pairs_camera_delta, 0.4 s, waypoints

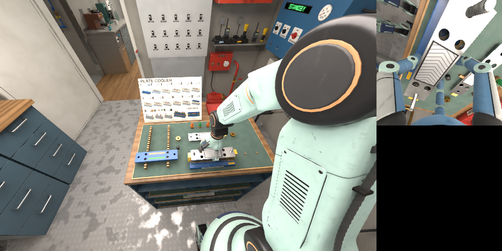R 127 139 670, 0 66 75, -9 -75 65, 67, tips 0 -46 146, 32 22 147, -33 22 146. Base. Head -5 49. Camera 680, 0 -66 -75

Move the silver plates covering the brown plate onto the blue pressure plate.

position x=+0 y=-8 z=-9 rotation rx=-0.1 ry=+0.0 rz=+0.0 grip=-15 thumb thumb_x=+0 thumb_y=+25 thumb_z=-6 index index_x=-7 index_y=-15 index_z=-3 middle middle_x=+7 middle_y=-15 middle_z=-3 | base forward=+0 left=+0 turn_left=+0.0
